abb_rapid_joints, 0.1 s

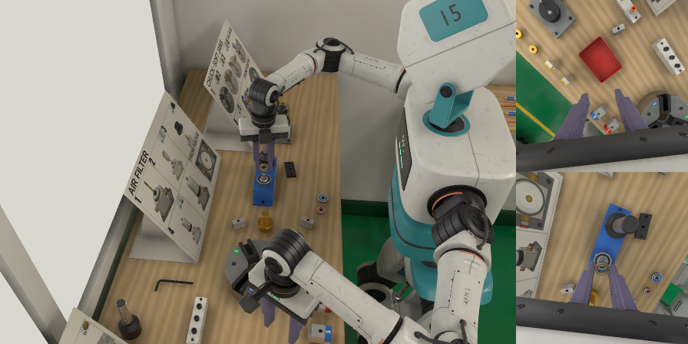R joints 92 29 -85 90 -88 96 -43, 493 -122 122, 0 0 -100, -97 -24 0, 26. L joints 117 78 -101 107 -80 104 -91, 390 412 188, 0 0 -100, 86 -52 0, 50. Torso joints 361. Base. Camera 365 896 1105, 10 -71 -70, -99 -13 -1
T_ROB_R: MoveAbsJ [92.1,28.7,-84.6,89.6,-88.3,96.5,-42.9], vmax, fine, tool0;
T_ROB_R: g_MoveTo 26.5;
T_ROB_L: MoveAbsJ [117.5,77.7,-100.6,106.6,-79.5,103.7,-91.4], vmax, fine, tool0;
T_ROB_L: g_MoveTo 50.3;
Set_torso [360.6];
Set_base [0.0,0.0,0.0];

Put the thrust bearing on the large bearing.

T_ROB_R: MoveAbsJ [91.4,29.0,-84.9,90.4,-88.8,95.8,-42.5], vmax, fine, tool0;
T_ROB_R: g_MoveTo 0.0;
